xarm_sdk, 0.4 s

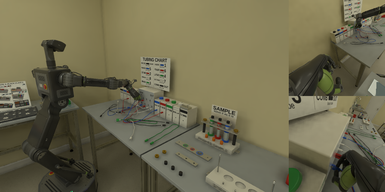R 641 -388 940, 39 -2 -92, -26 -96 -8, 2, tips 18 34 106, 18 57 108, 6 45 62, -10 43 55, -22 42 50. L 423 377 1069, -25 -36 -90, -82 57 0, 17, tips 17 -25 106, 17 -70 108, 6 -43 74, -10 -41 66, -21 -39 60. Base. Camera -568 -1357 1445, 77 57 -28, 59 -81 -1
right.set_servo_cartesian([641.3, -387.6, 940.2, -174.9, -22.2, -17.1])
right.set_gripper_position(16)
right.move_thumb(17.8, 34.4, 106.4)
right.move_index(18.3, 57.3, 108.5)
right.move_middle(6.3, 45.2, 62.2)
right.move_ring(-9.9, 42.6, 55.4)
right.move_little(-22.1, 41.5, 50.3)
left.set_servo_cartesian([423.1, 377.0, 1068.8, -179.8, -26.0, -125.1])
left.set_gripper_position(148)
left.move_thumb(16.9, -24.7, 106.3)
left.move_index(17.3, -69.5, 107.5)
left.move_middle(6.0, -43.4, 74.1)
left.move_ring(-9.6, -40.5, 66.1)
left.move_little(-21.3, -38.9, 59.7)
base.move(0.0, 0.0, 0.0)

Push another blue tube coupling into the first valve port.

right.set_servo_cartesian([646.2, -388.6, 942.5, -174.8, -22.3, -17.1])
right.set_gripper_position(0)
right.move_thumb(19.0, 48.4, 99.0)
right.move_index(21.3, 43.3, 99.4)
right.move_middle(6.3, 44.8, 62.4)
right.move_ring(-10.0, 42.8, 55.3)
right.move_little(-21.7, 41.5, 50.2)
left.set_servo_cartesian([423.4, 377.0, 1068.6, -179.8, -26.0, -125.1])
left.set_gripper_position(152)
left.move_thumb(16.9, -24.2, 106.7)
left.move_middle(5.8, -43.2, 74.0)
left.move_ring(-9.6, -40.6, 66.1)
left.move_little(-21.1, -38.8, 60.2)
base.move(0.1, -0.1, 0.0)
